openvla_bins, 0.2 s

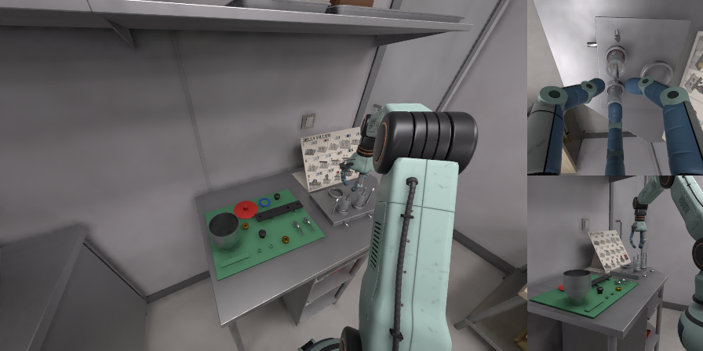R 369 39 731, 0 80 60, 15 -59 79, 29, tips 0 -22 147, 19 11 147, -19 11 147. Base. Camera 665, 0 -80 -60

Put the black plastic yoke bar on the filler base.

102 127 129 128 119 122 95 128 114 128 140 135 128 116 134 128 128 128 128
